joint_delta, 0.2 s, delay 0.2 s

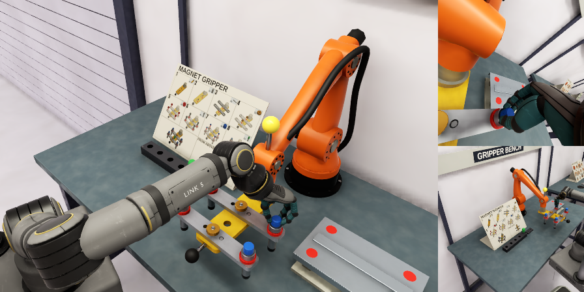R joints -91 -58 -85 97 -83 62 43, 510 -237 190, 0 -1 -100, 88 -47 0, 13, tips 12 25 104, 18 49 105, 4 52 105. Torso joints 555. Base. Camera 105 -602 782, 45 67 -60, 83 -55 1

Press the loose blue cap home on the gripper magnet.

R500500500499500501500487t503519493i499488495m500494497 B500500500
